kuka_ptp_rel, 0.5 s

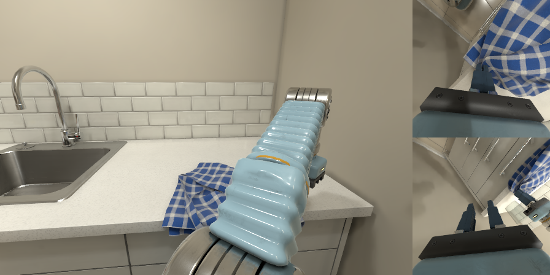R joints -31 17 40 84 -6 59 22, 283 205 965, 6 70 -71, -74 51 44, 30. L joints 64 -30 18 87 -6 100 -18, 212 434 941, 7 11 -99, -53 85 5, 2. Torso joints 253. Camera -20 94 1203, 9 95 -29, 100 -9 0

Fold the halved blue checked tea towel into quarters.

R: PTP_REL {A1 4.35, A2 5.79, A3 4.10, A4 4.39, A5 14.09, A6 -12.33, A7 -0.84}
L: GRIP(0.0)
